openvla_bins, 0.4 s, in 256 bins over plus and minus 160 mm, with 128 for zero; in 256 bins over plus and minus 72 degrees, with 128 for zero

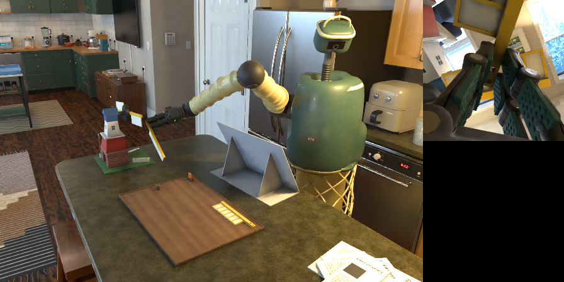R -300 -88 1767, -86 35 -37, 23 -37 -90, 13. Base. Camera 797, 0 -93 -36

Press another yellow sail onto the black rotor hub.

87 108 203 161 111 160 0 128 128 128
